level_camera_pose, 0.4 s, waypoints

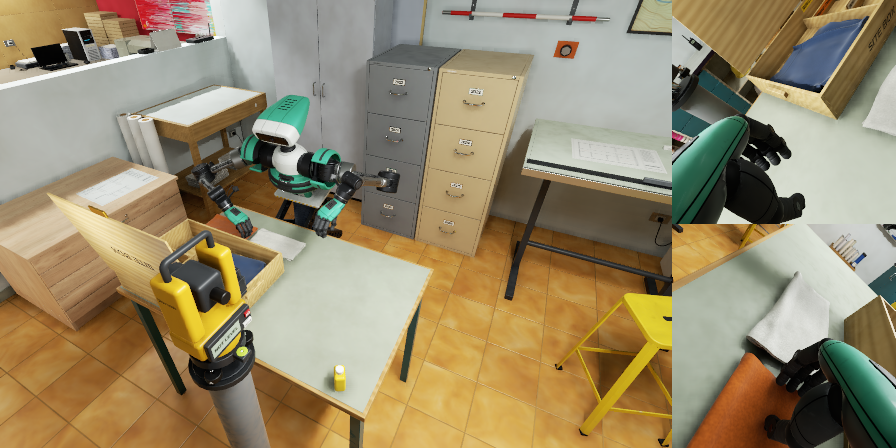R -446 1043 1378, 3 100 -2, 88 -4 -47, 34, tips 15 22 124, 21 71 125, 4 71 125, -13 72 122, -28 74 109. L -50 859 1142, -3 100 -2, 83 3 56, 41, tips 15 -19 124, 21 -74 125, 4 -75 125, -12 -75 122, -28 -78 109. Base. Camera 1862, -1 59 81, 100 1 0
R389761594503600498588496453034t500500500i500500500m500500500r500500500l500500500 L487715536497600498583503556041t500500500i500500500m500500500r500500500l500500500 B500500500

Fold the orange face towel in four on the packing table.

R388762595504600499588496453024i500488500m500493500r500491500l501491500 L487715535497600498583503556041
